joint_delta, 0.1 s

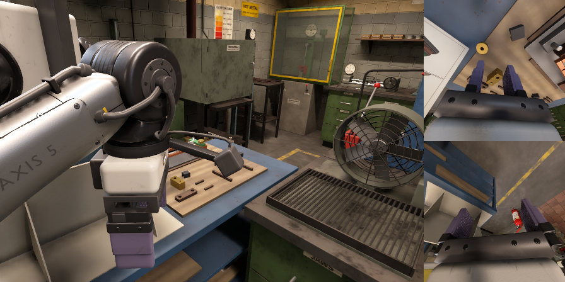R joints 38 72 -25 135 89 -110 54, 347 -356 298, 0 0 -100, 0 -100 0, 94. L joints 30 53 -67 144 49 -100 63, 256 202 98, 0 0 -100, 29 96 0, 38. Torso joints 428. Base. Camera 411 -615 510, 5 93 -37, 100 -5 3

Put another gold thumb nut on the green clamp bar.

L499496499499498498506500 B500500500
